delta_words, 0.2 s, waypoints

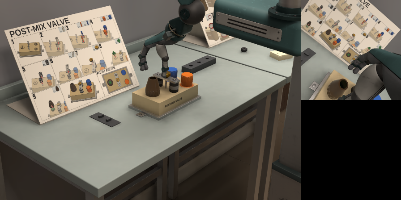R 17 591 1446, -7 100 -7, -71 -1 71, 66, tips 10 6 124, 22 87 126, 5 88 125. Base. Camera 731, 1 43 90, 100 -1 0

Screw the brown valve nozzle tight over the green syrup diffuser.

R right 7 up 38 near 5 tipaway 2 ccw 5 tipright 2 open 4t504498500i500501500m500502500
